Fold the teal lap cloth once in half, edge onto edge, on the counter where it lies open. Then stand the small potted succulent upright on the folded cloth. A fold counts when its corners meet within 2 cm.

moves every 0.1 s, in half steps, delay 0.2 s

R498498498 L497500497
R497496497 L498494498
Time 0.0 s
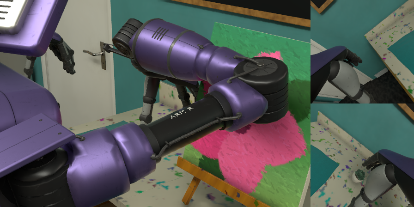C521 R510658630500600500581500559168t526482716i537682718m507683719r478684713l451681680e553591511 L391655751500600500420500440168t526518716i537318718m507317719r478316713l451319680e281663700

R498488498e505526505 L498486498e502470509
R498478500e505530507 L497476497e502462509
R498468500e503520507 L497468497e500454508
R495464497e501512506 L497462497e500446508
R497454497e499502506 L498454498e500436508
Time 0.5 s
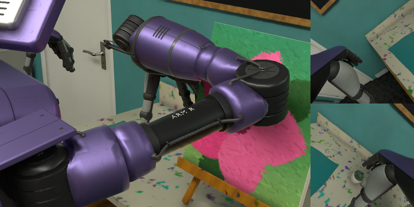C521 R510654630500600500581500559168t526482716i537682718m507683719r478684713l451681680e554593512 L391651751500600500420500440168t526519716i537318718m507317719r478316713l451319680e281659700

R496448499e499496506 L499446496e500430510
R497448497e497492505 L499446496e500430510
R496450499e497490503 L498450498e500434508
R498454500e497488503 L497452497e499438506
R498456500e497486503 L497454497e499440506
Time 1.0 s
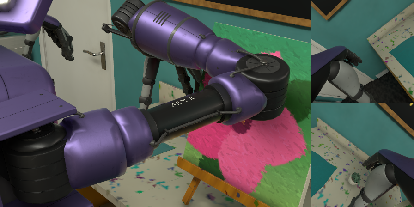C521 R510641630500600500581500559168t526482716i537682718m507683719r478684713l451681680e553589513 L391637751499600500420499440168t526518716i537318718m507317719r478316713l451319680e281645700

R497456497e498484502 L498456498e501440506
R497456497e498484502 L498456498e500438508
R498458500e498486502 L498458498e500438508
R498458500e498486502 L499456496e500438508
R496458499e498484502 L499458496e501440506
